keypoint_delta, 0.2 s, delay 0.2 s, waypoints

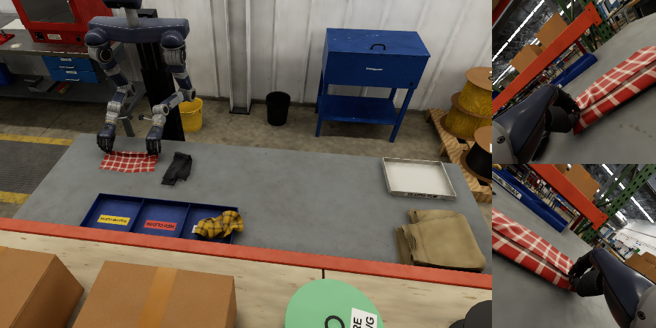R -752 1152 1298, -6 90 -42, -10 -43 -90, 0, tips 15 49 121, 21 59 126, 5 57 124, -12 53 122, -28 55 109. L -519 1152 1273, -5 91 -42, 11 42 90, 0, tips 17 -47 122, 21 -58 126, 4 -53 123, -12 -51 121, -28 -53 110. Base. Camera 1183, -1 70 71, 100 2 0

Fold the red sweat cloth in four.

R500510521500500498500500498t505529482i499476489m501490495r500500500l500501500 L502510519500500498500500498t504469480i498524489m501507497r500499500l500500500 B500499500
